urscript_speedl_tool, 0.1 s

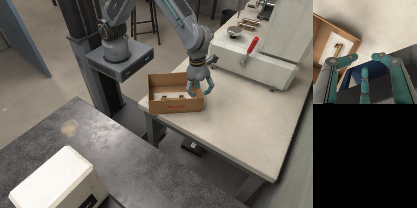R 164 598 627, 16 99 1, 5 0 -100, 39, tips 0 -28 147, 24 14 147, -24 14 146. Camera 771, -2 73 68, 100 3 0

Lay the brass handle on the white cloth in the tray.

speedl(in_tool([0.000, 0.000, 0.000, 0.00, 0.00, 0.00]), a=5)
rq_move(185)
set_thumb([0.000, 0.000, 0.000])
set_index([0.000, 0.000, 0.000])
set_middle([0.000, 0.000, 0.000])
